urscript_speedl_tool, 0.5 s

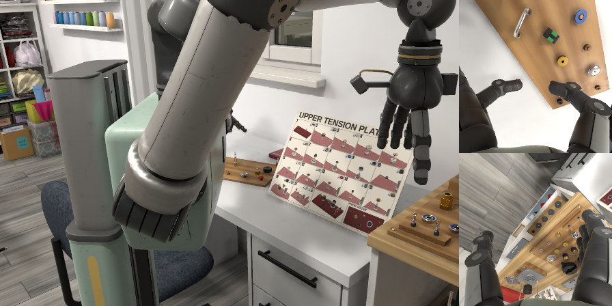R 280 253 629, 0 100 0, 11 0 99, 126, tips 0 -75 145, 23 74 147, 0 74 147, -23 74 147. L -59 516 1560, 0 100 0, -89 0 -46, 35, tips 0 27 129, 23 -103 129, 0 -26 130, -23 -103 129. Base. Camera 629, -1 35 94, 100 4 0

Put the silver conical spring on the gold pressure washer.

speedl(in_tool([0.000, 0.000, 0.000, 0.00, 0.00, 0.00]), a=5) # right
rq_move(0) # right
set_thumb([0.000, 0.000, 0.000]) # right
set_index([0.000, 0.000, 0.000]) # right
set_middle([0.000, 0.000, 0.000]) # right
set_ring([0.000, 0.000, 0.000]) # right
speedl(in_tool([-0.098, 0.108, 0.009, -0.01, 0.00, -0.71]), a=5) # left
rq_move(183) # left
set_thumb([0.000, 0.000, 0.000]) # left
set_index([0.000, 0.000, 0.000]) # left
set_middle([0.000, 0.000, 0.000]) # left
set_ring([0.000, 0.000, 0.000]) # left
set_base([0.000, 0.000, 0.000])
